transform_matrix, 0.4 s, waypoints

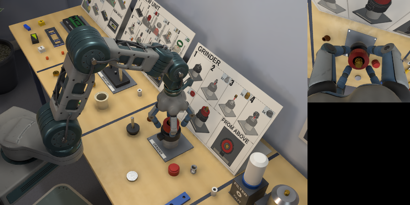R 452 -320 915, 0 0 -100, -73 -69 0, 70, tips 0 -44 157, 44 0 157, 0 44 157, -44 0 157. Base. Camera -221 -796 1845, 54 45 -71, 64 -77 0
matrix: 0.688 -0.726 -0.002 0.452 -0.726 -0.688 -0.001 -0.320 -0.001 0.002 -1.000 0.915; gripper: 0.070; thumb: 0.000 -0.044 0.157; index: 0.044 0.000 0.157; middle: 0.000 0.044 0.157; ring: -0.044 0.000 0.157
base: 0.000 0.000 0.000

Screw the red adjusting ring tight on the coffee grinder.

matrix: 0.987 0.159 -0.001 0.452 0.159 -0.987 -0.003 -0.320 -0.001 0.003 -1.000 0.916; index: 0.045 0.000 0.157; middle: 0.000 0.045 0.157; ring: -0.045 0.000 0.157
